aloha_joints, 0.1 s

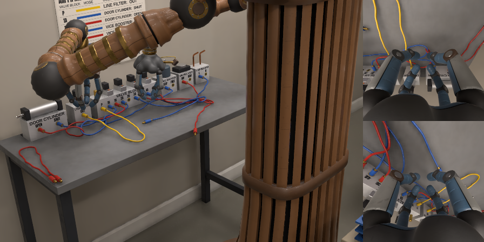R joints 27 78 -102 102 73 -77 -20, 634 6 104, 5 7 -100, -14 99 6, 33, tips 0 -26 179, 26 0 179, 0 26 179, -26 0 179. L joints 60 66 -88 109 65 -98 1, 649 306 148, 5 0 -100, -71 70 -3, 33, tips 0 26 179, 26 0 179, 0 -27 179, -27 0 179. Torso joints 384. Base. Camera -836 1109 766, 69 -60 -40, -67 -74 -4
[1.049, 1.147, -1.528, 1.900, 1.140, -1.707, 0.023, 0.17, 0.000, 0.026, 0.179, 0.026, 0.000, 0.179, 0.000, -0.027, 0.179, -0.027, 0.000, 0.179, 0.472, 1.361, -1.776, 1.785, 1.277, -1.340, -0.343, 0.17, 0.000, -0.026, 0.179, 0.026, 0.000, 0.179, 0.000, 0.026, 0.179, -0.026, 0.000, 0.179, 0.384, 0.000, 0.000, 0.000]

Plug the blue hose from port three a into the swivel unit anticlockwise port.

[1.049, 1.147, -1.528, 1.900, 1.140, -1.707, 0.023, 0.17, 0.000, 0.025, 0.179, 0.026, 0.000, 0.179, 0.000, -0.027, 0.179, -0.027, 0.000, 0.179, 0.456, 1.375, -1.792, 1.815, 1.293, -1.299, -0.529, 0.17, 0.000, -0.027, 0.179, 0.027, 0.000, 0.179, 0.000, 0.027, 0.179, -0.027, 0.000, 0.179, 0.384, 0.000, 0.000, 0.000]
